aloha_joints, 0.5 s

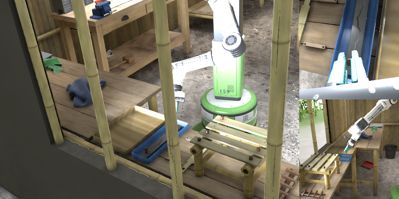R joints -35 62 121 106 -15 -73 83, 746 -138 103, 59 1 -81, 1 -100 -1, 14. Torso joints 581. Camera 2348 442 1190, -79 -35 -50, -34 93 -11
[-0.602, 1.080, 2.109, 1.842, -0.263, -1.279, 1.449, 0.15, 0.581]

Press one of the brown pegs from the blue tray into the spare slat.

[-0.610, 1.096, 2.094, 1.862, -0.282, -1.301, 1.448, 0.00, 0.581]
